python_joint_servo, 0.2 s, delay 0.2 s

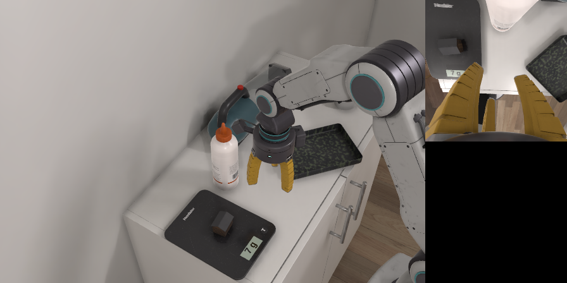R joints 16 30 107 43 146, 451 -110 918, 1 0 -100, 31 -95 0, 66. Torso joints 455. Camera 133 517 1768, 42 -55 -72, -82 -56 -5
arm.servo_j([0.276, 0.516, 1.861, 0.758, 2.552])
arm.gripper.move(0.066)
torso.move(0.455)

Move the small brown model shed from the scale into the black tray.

arm.servo_j([0.060, 0.578, 1.757, 0.806, 2.516])
arm.gripper.move(0.072)
